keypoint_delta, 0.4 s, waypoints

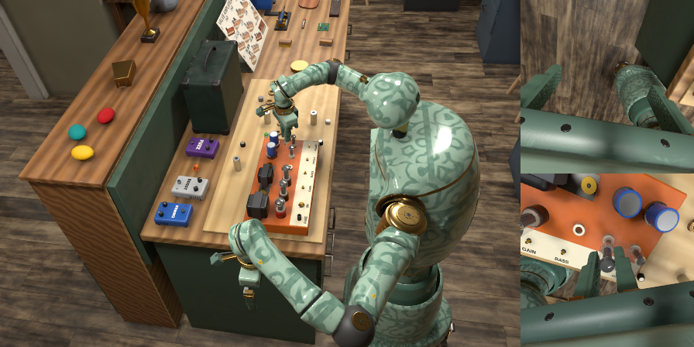R 2 1097 1199, 0 100 0, -40 0 92, 19. L -95 1036 577, 0 100 0, 18 0 98, 110. Base. Camera 2079, -6 73 68, 100 8 0

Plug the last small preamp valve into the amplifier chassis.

R507546448498499510501500490 L500500499500500502500501502 B500500500
